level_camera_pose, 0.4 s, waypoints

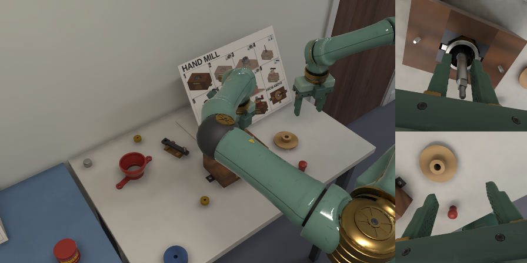R 334 781 919, 1 100 0, 97 0 23, 66. L 97 807 820, 0 100 1, 73 0 68, 27. Base. Camera 1731, -2 69 73, 100 2 0
R584695480501600500597500523066 L524702455500600501573500568027 B500500500

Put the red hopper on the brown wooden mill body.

L524695455500600501573500568027
